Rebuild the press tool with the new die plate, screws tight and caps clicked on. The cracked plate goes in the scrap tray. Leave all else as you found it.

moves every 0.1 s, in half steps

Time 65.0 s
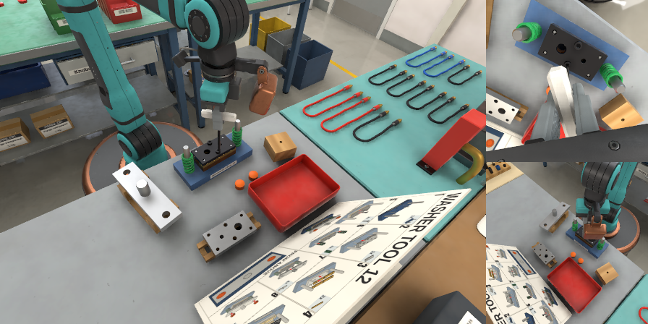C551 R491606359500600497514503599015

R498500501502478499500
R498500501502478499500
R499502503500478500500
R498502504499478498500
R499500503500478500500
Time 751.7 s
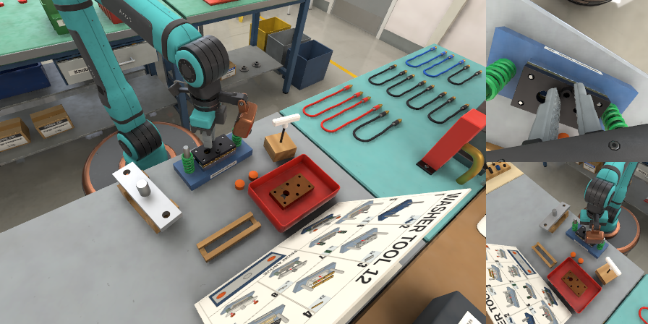C551 R484629367502600500520500598018

hold
R498498501500500500496
hold
R498498501499500498497
hold
R498498501500500500497
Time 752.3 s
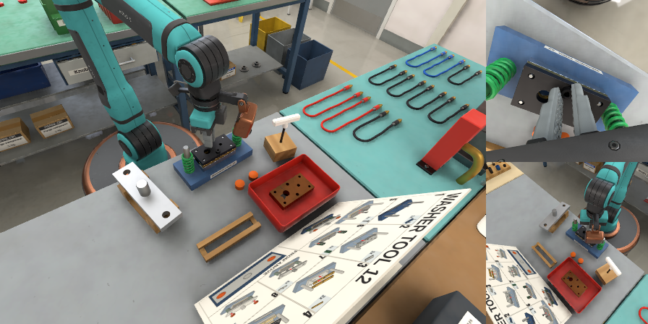C551 R484629367502600500520500598013

R498498501498500501497
R498498501498500501497
R498498501500500500497
R498498501500500500497
R498498501500500500497
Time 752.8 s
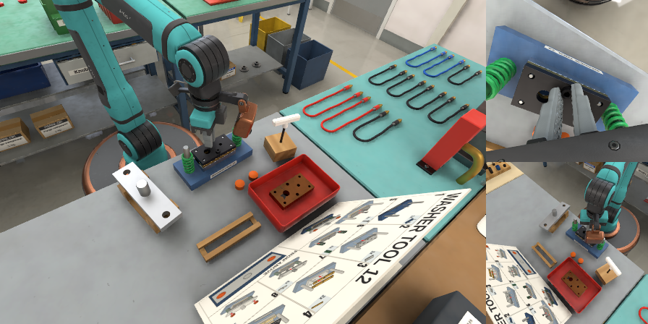C551 R484629367502600499520500598013

R498498501500500500497
R498498501500500500497
R498498501500500500497
R498498501500500500497
R498498501500500500497
R498498501500500500497
R498498501500500500497
R498498501500500500497
R498498501500500500497
R498498501500500500497
R498498501500500500497
R498498501500500500497
R498498501500500500497
R498498501500520500497
R498498501500552500497
R498498501500584500500
R498498501500598500500
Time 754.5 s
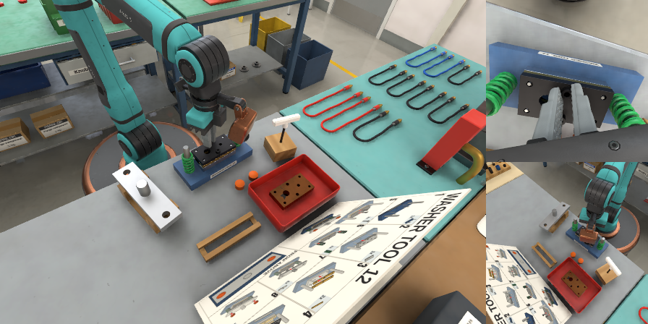C551 R484629367502600499548500587012

R498498501502602499500
R498498501501602497497
R498498501501604497500
R499498503500604500500
R498498501500500500500
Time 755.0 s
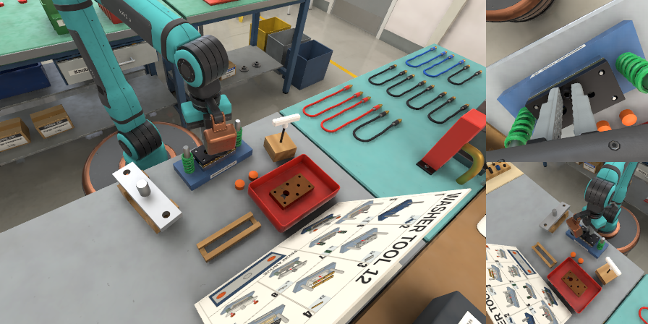C551 R484629367502600499595498532013

hold
hold
hold
hold
R498498501500500500514
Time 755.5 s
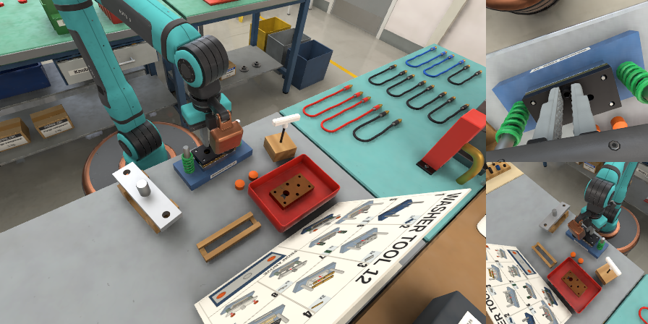C551 R484629366502600499585498552016

R498498501500500500507
R498498501500500500496
hold
R499498503500500500497
hold
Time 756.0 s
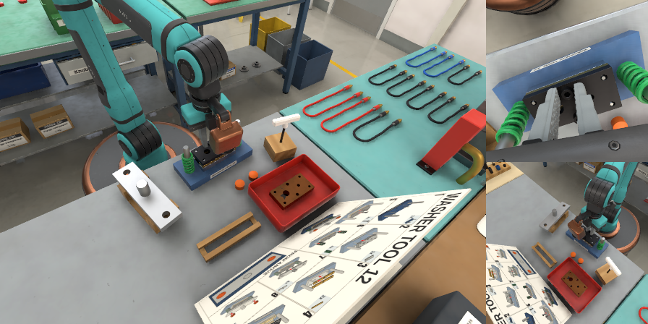C551 R484629367502600499585498552019

hold
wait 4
R498498501500494500500
R498498501500472500500
R498498501498448501500
R498498501498428501500
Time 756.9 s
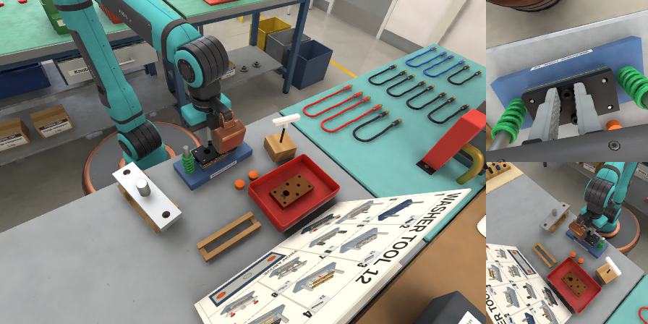C551 R484629367502600500581498558019

R498498501498422501500
R499498503500420500500
R499498503500426500500
R499498503500448500500
R498498501
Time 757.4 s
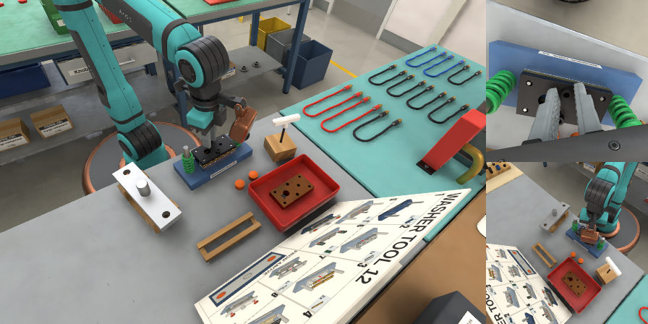C551 R484629367502600500535499594019

hold
hold
hold
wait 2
R498498501500500500481
hold
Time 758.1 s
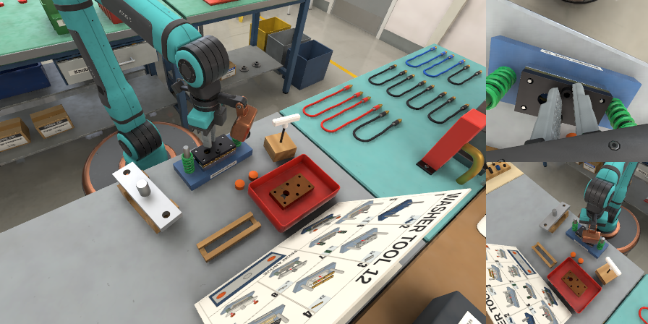C551 R484629367502600500532499595012

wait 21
R499498503500502500500
R499498503500510500500
R499498503500518500500
R498498501499524498500
R498498501499528498500
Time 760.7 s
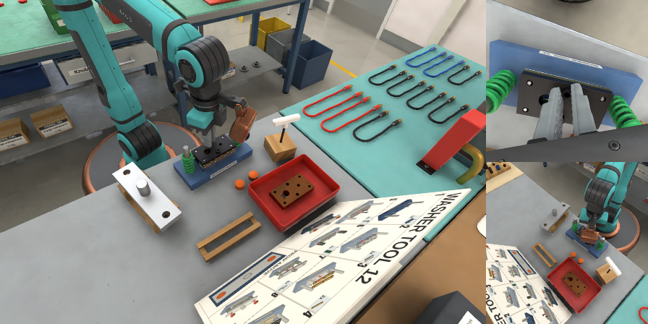C551 R484629367502600500540500592012

R498498501500528500500
R498498501500528500500
R500498500502528499500
R498498501502528499500
R498498501500528500500
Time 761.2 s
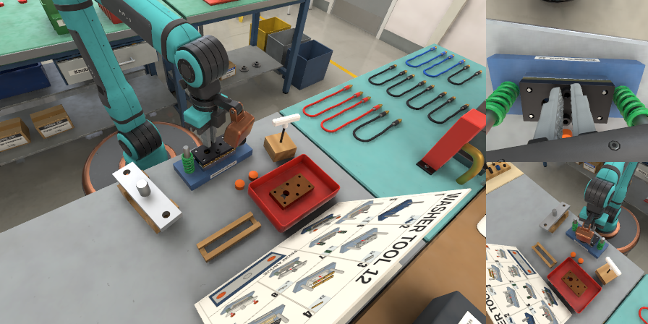C551 R484629367502600500558499582011

R499498503500528500500
R499498503500528500500
R499498503500528500500
R499498503500528500500
R498498501500528500500
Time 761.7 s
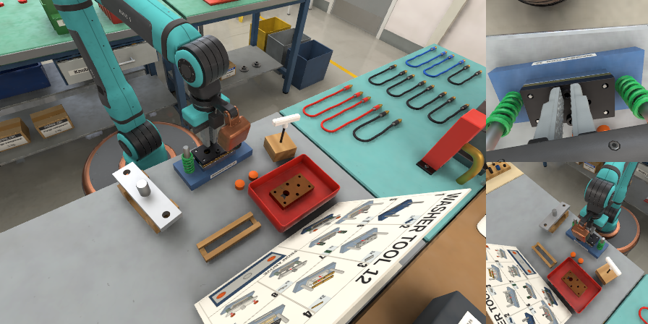C551 R484629367502600499571499570011

R498498501500496500500
hold
hold
hold
hold
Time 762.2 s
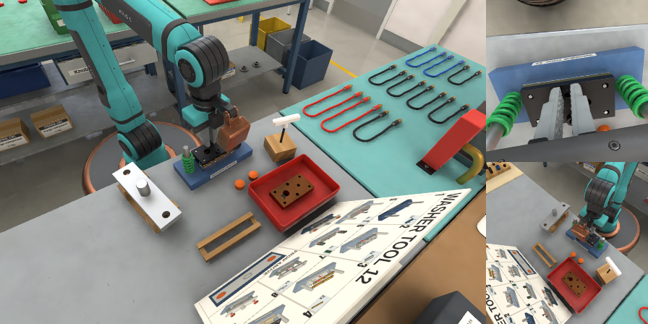C551 R484629367502600499572499570011

R498498501500500500515
R498498501500500500508
hold
hold
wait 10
R499498503500494500500
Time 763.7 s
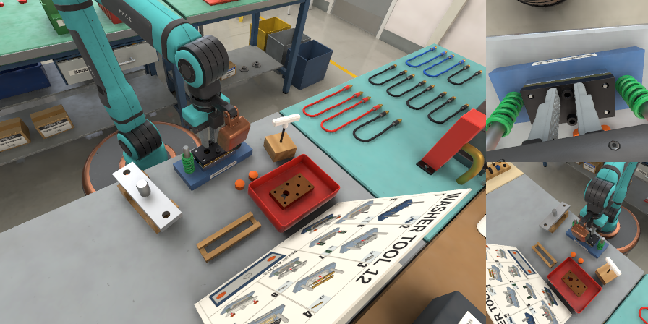C551 R484629367502600499572499570019

R499498503500472500500
R499498503500448500500
R498498501498428501500
R498498501498422501500
R498498501498420501500
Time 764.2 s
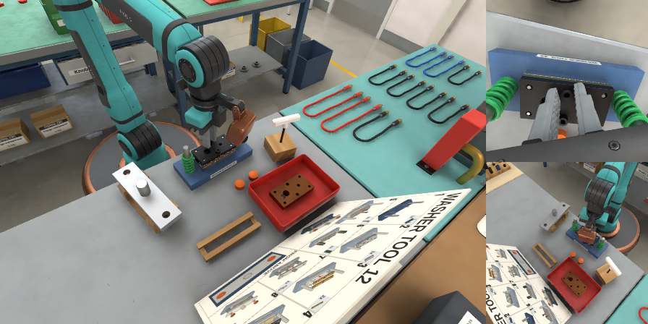C551 R484629367502600499543500590019

R499498503500420500500
R500498500500420500500
R500498500500420500500
R498498501498426501500
R499498503498448501500
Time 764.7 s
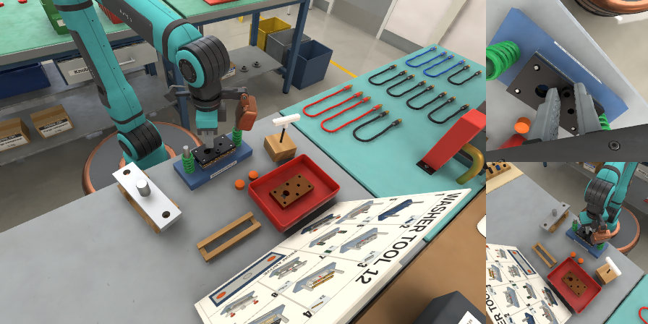C551 R484629367501600500487500599019

hold
R499498503500492500500
R498498501
hold
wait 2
R498498501500500500481
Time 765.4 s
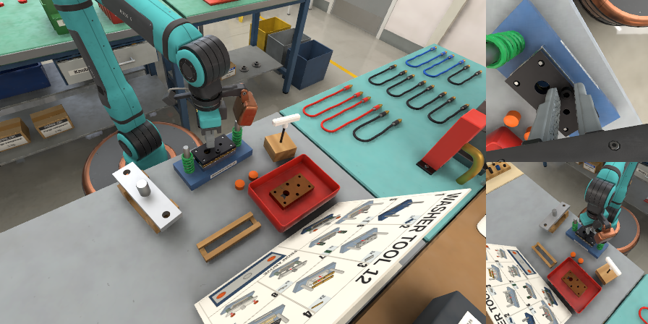C551 R484629367501600500475501597019

hold
hold
hold
hold
hold
hold
hold
hold
hold
R498498501
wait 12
R498498501500502500500
R498498501500510500500
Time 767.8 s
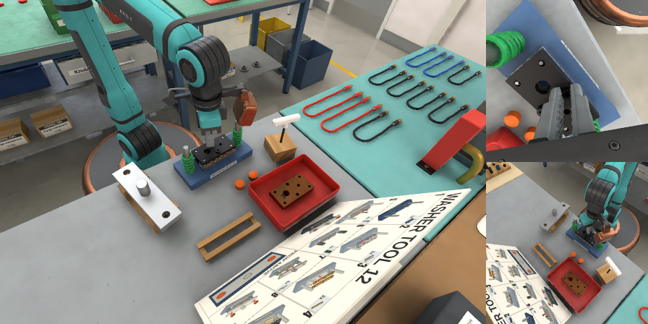C551 R484629367501600500476501597011

R498498501500520500500
R498498501500526500500
R498498501500528500500
R500498500499530498500
R500498500499530498500
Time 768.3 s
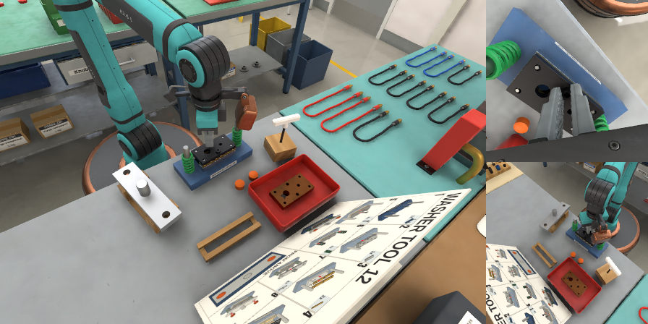C551 R484629367501600500491500600011

R500498500499530498500
R499498503500530500500
R498498501500496500500
hold
R498498501
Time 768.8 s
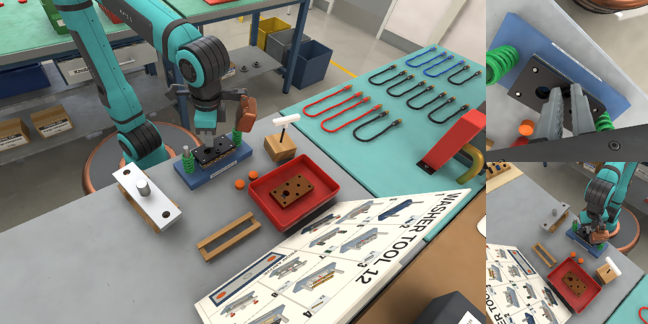C551 R484629367501600500498500600011

hold
hold
R498498501500500500515
R498498501500500500508
hold
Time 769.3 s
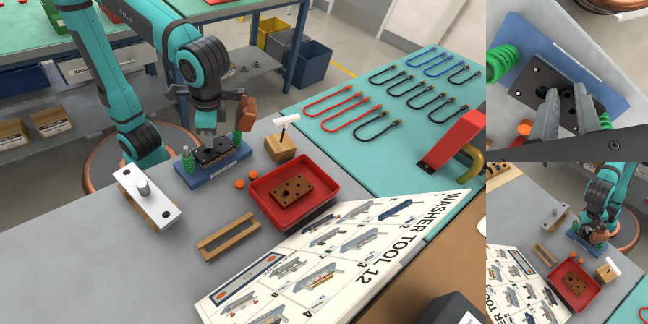C551 R484629367501600500497500600019

hold
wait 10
R498490501500500500505
R498482501
R498466501500498500500
R499452503500496500500
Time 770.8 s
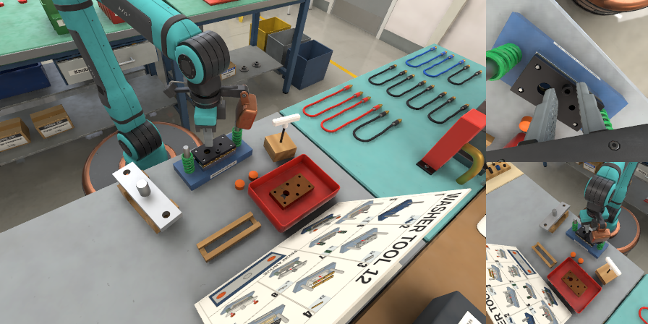C551 R484626367501600500497500600024

R504436502500494500500
R509426504500494500510
R529430506500490500500
R554440510499486503500
R582454515499482503500
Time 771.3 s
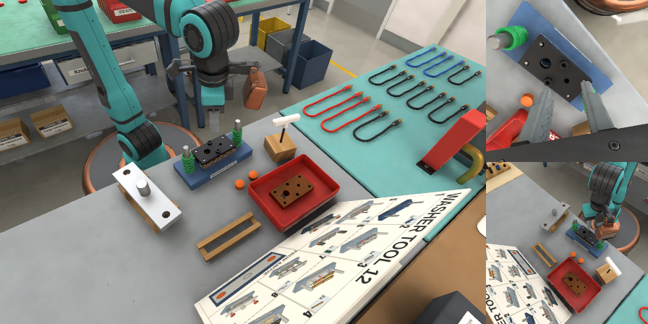C551 R489612368501600500490500599034

R602464518500480500500
R612472523500478500500
R615476524502478499500
R616486526500478500500
R612494523502478499500
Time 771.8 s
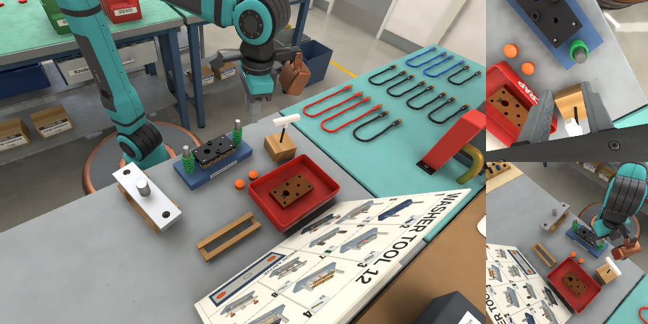C551 R513607372500600500474500597034

R605500523501480497500
R594502520501482497500
R579502517499486498500
R565502513500488500500
R547500510500492500500
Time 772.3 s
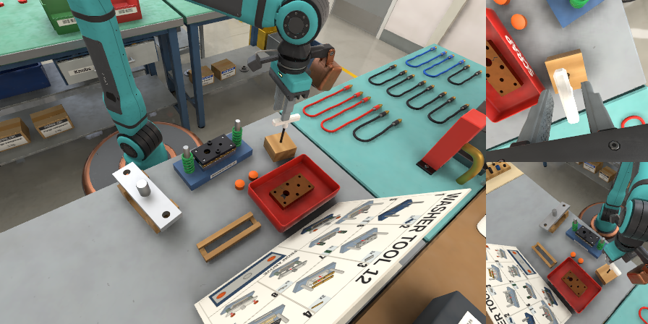C551 R531608376500600500463500593034

R532500507502494499500
R516498504
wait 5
R496498500
hold
hold
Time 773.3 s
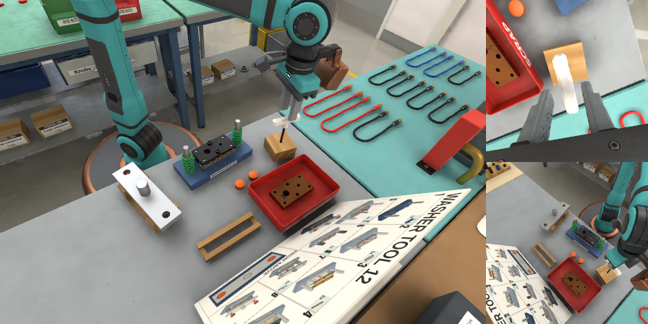C551 R534609376501600500462500592034

R496504500
R497514499500500500496
R497528499
R497538499
R497544499
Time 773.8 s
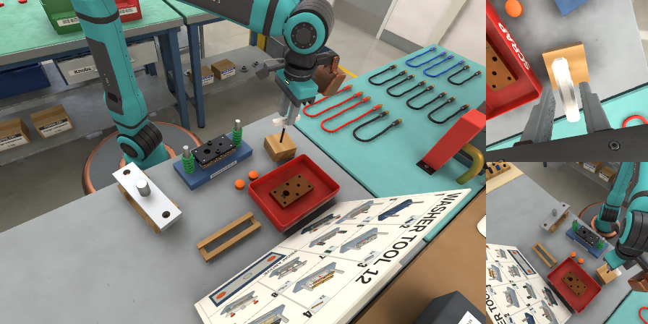C551 R534614376500600500462500592030

R497546499
R497538499
R497530499
hold
hold
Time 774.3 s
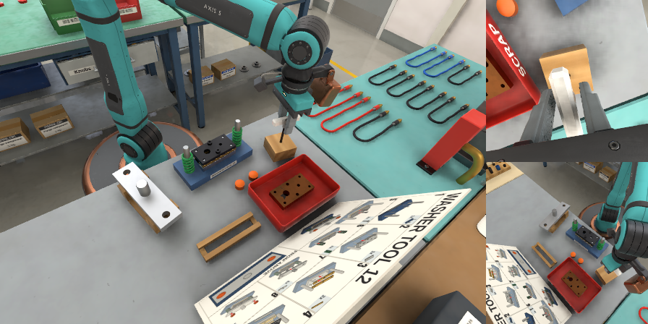C551 R534621376500600500462500592030

hold
hold
R497498502500500500470
hold
hold
R498498501
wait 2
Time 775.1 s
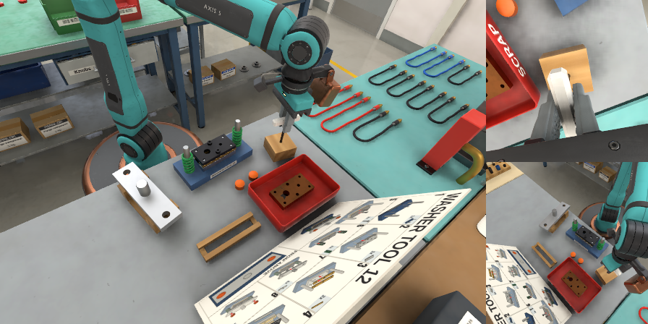C551 R534621376500600500462500592015

R498490501
R498480501
R498464501
R498450501
R496440500500498500500
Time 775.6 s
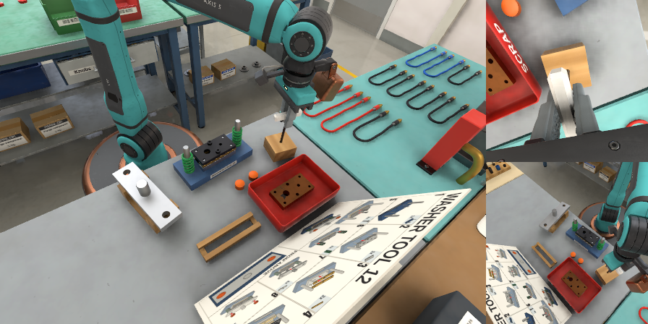C551 R534616376500600500462500592015

R493436499500494500500
R486430496500486500500
R480426493499478498500
R472428491500470500500
R466440489500464500500
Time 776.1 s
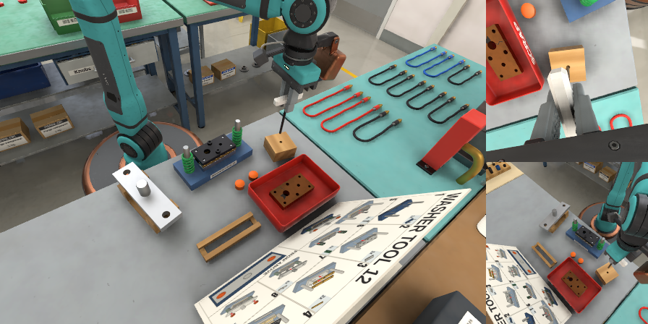C551 R531601375501600500450500586015

R463460487500460500500
R461480488500456500500
R458492487500456500500
R458496487500456500500
R458498487498456501500
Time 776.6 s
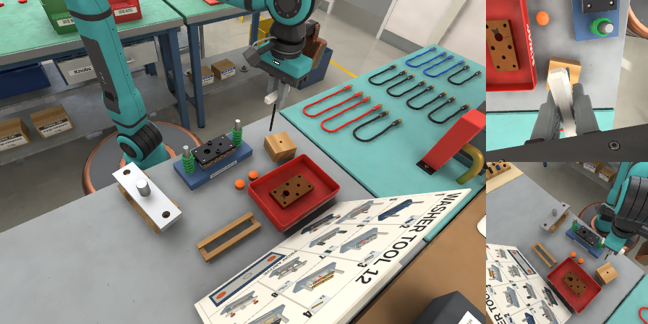C551 R524598372501600501428500569015

R457496485498456501500
R457498485498456501500
R457498485500456500500
R458496487500454500500
R458496487500454500500
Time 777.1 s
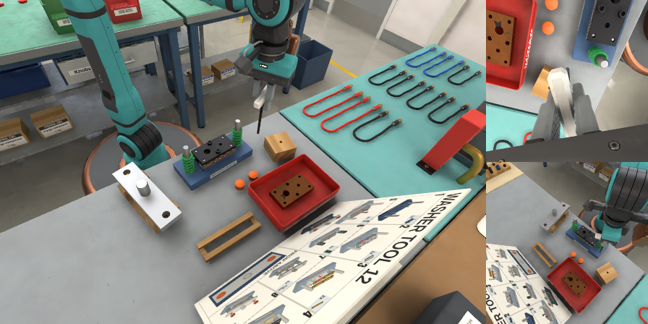C551 R515598369501600500408500539015

R458496487500456500500
R458498487500456500500
R458496487500456500500
R458496487500456500500
R458496487498456501500
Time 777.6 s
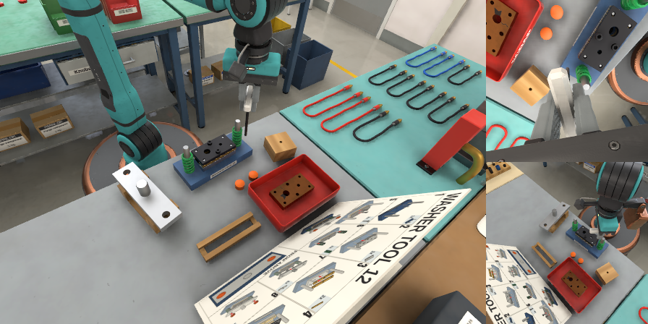C551 R507598366501600501400501507015

R457496485498456501500
R457496485498456501500
R460496486500456500500
R460498486500456500500
R463498487500458500500
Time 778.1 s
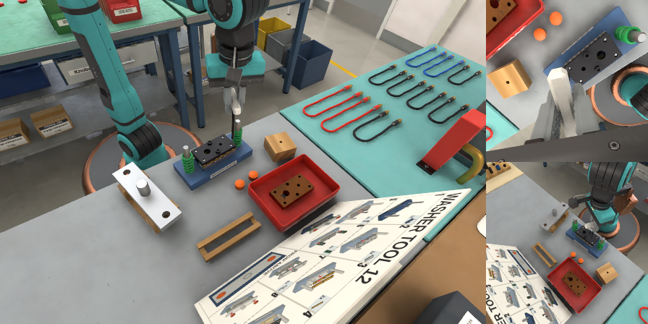C551 R499598362501600500403501475015

R463500487498462501500
R464502489498466501500
R464510489498470501500
R465516488500474500500
R473522490500480500500
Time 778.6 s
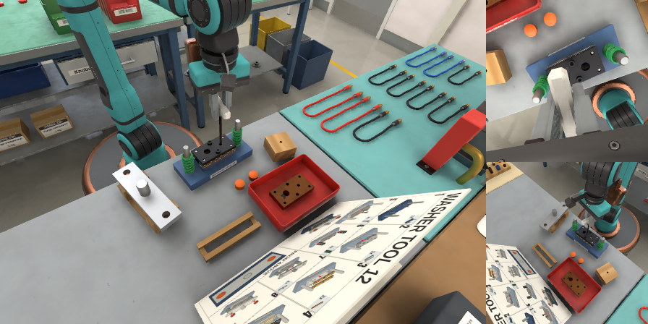C551 R491600360500600500411500453015

R483524494
R490524499500494500500
R494520501
R497512502
R498506501
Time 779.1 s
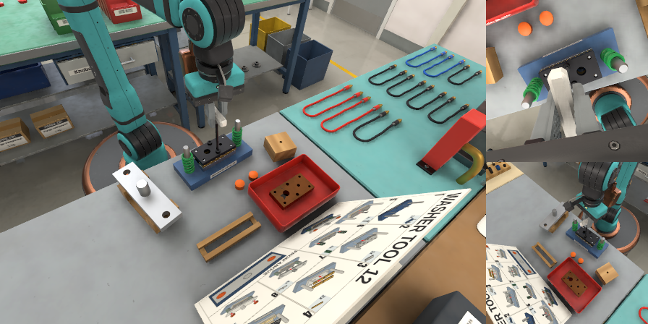C551 R490604359500600500413501450015

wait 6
R501498502
hold
hold
hold
hold
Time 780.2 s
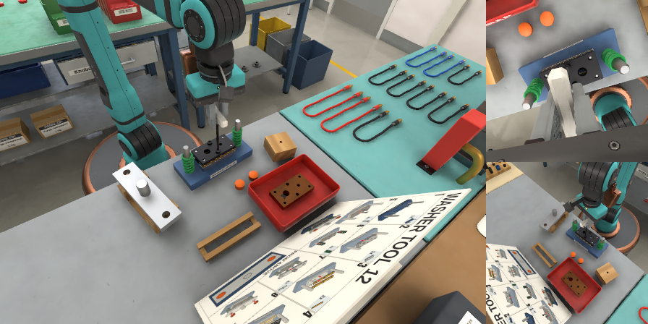C551 R490605359500600500413501450015

R498498504500508500500
R498500504500516500500
R498502504500522500500
R499502503500524500500
R498502501500524500500
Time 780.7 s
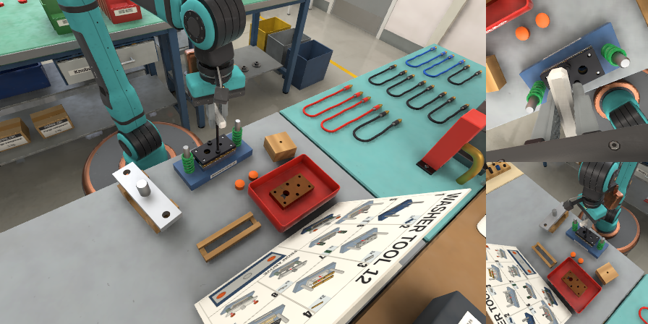C551 R490605359500600500409500459015

R498500501500522500500
R498500501500516500500
hold
hold
hold
hold
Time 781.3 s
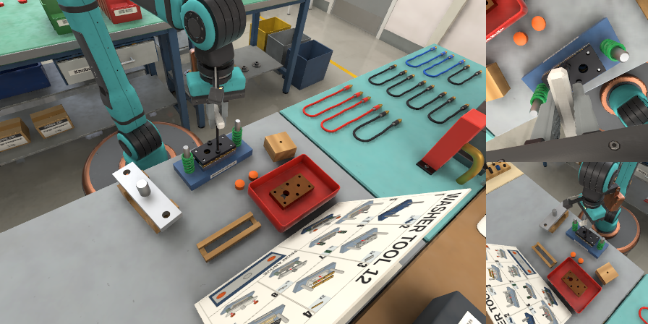C551 R490605359500600500405500469015

R498502501500506500500
R498504501500510500500
R498504501500516500500
R498504501500518500500
R498506501500518500500
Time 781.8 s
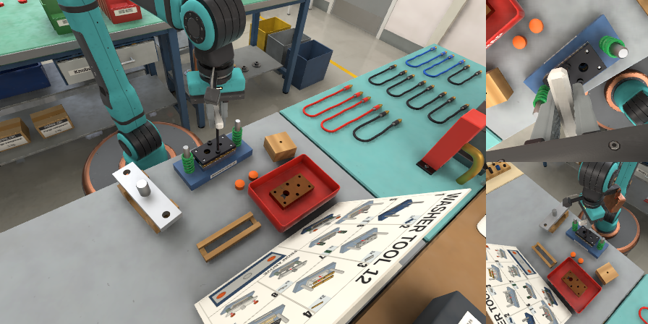C551 R490605359500600500403500476015

R498506501500518500500
R498504501498518501500
R499504503498518501500
R499506503498518501500
R498506501500518500500
